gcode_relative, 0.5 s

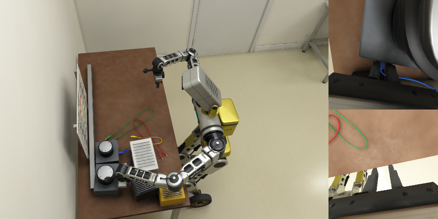R 285 -393 191, 0 0 -100, 2 -100 0, 27. L 586 252 61, 9 0 -100, -8 -100 -1, 14. Base. Camera 508 894 1704, -13 -57 -81, -99 16 5

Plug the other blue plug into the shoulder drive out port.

T2 G91 G1 X0.7 Y-0.3 Z0.2 A0.1 B1.6 C-0.1 S0.3
